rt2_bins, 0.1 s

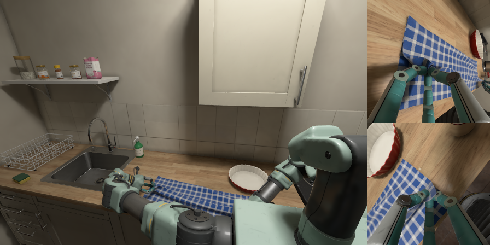R 428 -5 51, 58 -24 -77, -81 -8 -58, 1, tips 0 -8 148, 3 6 148, -9 7 148. L 523 573 55, 53 -55 -64, 42 -49 77, 4, tips 0 6 147, 11 -6 147, -8 -7 147. Camera -209 175 786, 90 23 -37, 23 -97 -3

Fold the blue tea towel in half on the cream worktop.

0 127 128 125 128 128 128 236 128 128 128 128 128 128 128 128 128 127 128 126 128 128 128 251 128 128 128 128 128 128 128 128 128
